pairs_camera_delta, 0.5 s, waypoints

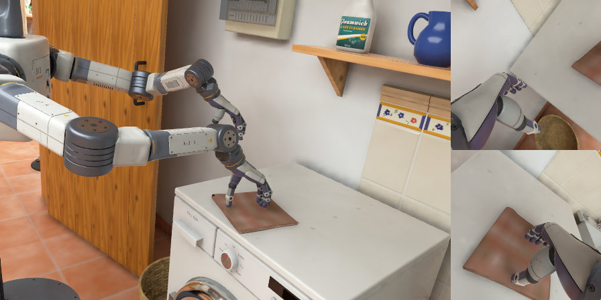R 55 144 1066, -12 94 33, 92 -3 39, 80, tips 15 -1 125, 21 94 125, 4 94 125, -12 95 122, -27 96 107. L 1 -49 1263, -11 94 33, -96 -1 -28, 87, tips 15 2 125, 21 -99 126, 4 -101 125, -12 -99 122, -28 -100 105. Base. Camera 1361, 11 -94 -33

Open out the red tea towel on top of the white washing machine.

R: position x=-3 y=+11 z=+5 rotation rx=+0.1 ry=+0.0 rz=+0.1 grip=-1 thumb thumb_x=+0 thumb_y=+0 thumb_z=+0 index index_x=+0 index_y=+0 index_z=+0 middle middle_x=+0 middle_y=+0 middle_z=+0 ring ring_x=+0 ring_y=+0 ring_z=+0 little little_x=+0 little_y=+1 little_z=+0 | L: position x=-6 y=-16 z=+29 rotation rx=+0.1 ry=-1.3 rz=-0.5 grip=-18 thumb thumb_x=+0 thumb_y=-19 thumb_z=+1 index index_x=+0 index_y=+11 index_z=+1 middle middle_x=+0 middle_y=+9 middle_z=+0 ring ring_x=+0 ring_y=+4 ring_z=+0 little little_x=+0 little_y=+4 little_z=+2
